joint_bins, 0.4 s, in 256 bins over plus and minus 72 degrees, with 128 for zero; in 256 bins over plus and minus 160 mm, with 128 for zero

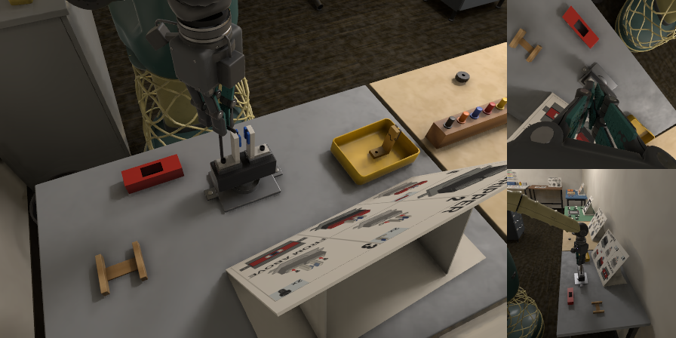R joints 161 -6 17 100 -1 -60 163, 686 -30 202, 0 0 -100, -57 82 0, 4. Torso joints 464. Camera 1069 -88 601, -55 17 -81, 30 96 0

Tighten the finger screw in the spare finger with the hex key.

127 132 131 129 125 129 117 0 128
